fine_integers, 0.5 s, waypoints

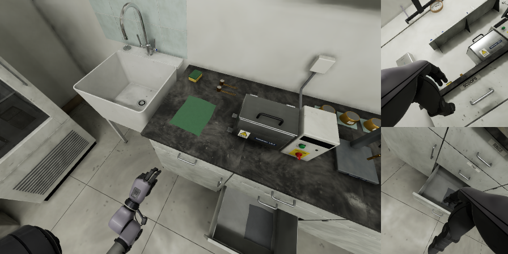R 129 -271 738, -43 0 -90, 90 -1 -43, 96, tips 15 -12 123, 26 105 124, 5 106 125, -16 106 122, -40 102 103. L 304 269 808, 83 0 -55, -55 0 -83, 52, tips 15 -14 124, 23 -80 126, 5 -80 125, -11 -40 66, -27 -37 59. Base. Head 29 57. Camera 221 33 1550, 47 26 -84, 48 -88 0
12910,-27132,73776,-19818,-19712,4448,9600,1501,-1205,12306,2592,10542,12444,500,10633,12532,-1610,10618,12174,-3972,10202,10319,30375,26912,80816,-16251,16309,-8714,5169,1481,-1352,12438,2350,-8018,12554,500,-8024,12522,-1130,-4012,6637,-2701,-3745,5928,0,0,0,5006,10016

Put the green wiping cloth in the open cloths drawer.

12914,-27137,73783,-19816,-19710,4451,9600,1499,-1201,12307,2591,10539,12445,500,10631,12533,-1610,10615,12175,-3972,10200,10320,47587,26987,92592,-15835,15856,-9118,5011,1481,-1500,12440,2350,-7919,12554,500,-7851,12520,-1132,-4012,6651,-2674,-3751,5919,0,1,0,5003,10016
